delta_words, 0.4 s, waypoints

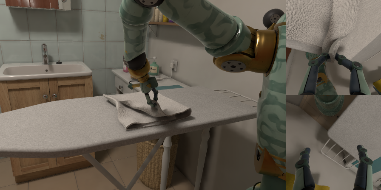R 456 141 787, 0 100 0, -94 0 34, 83, tips 0 -50 96, 0 49 97. L 54 255 654, 42 89 18, 39 -36 84, 0, tips 0 4 92, 0 -2 93. Camera 1195, 2 33 95, 100 -5 0

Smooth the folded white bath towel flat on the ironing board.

R right 0 tipaway 0 L left 1 down 5 near 2 tipaway 0t500474476i500534455
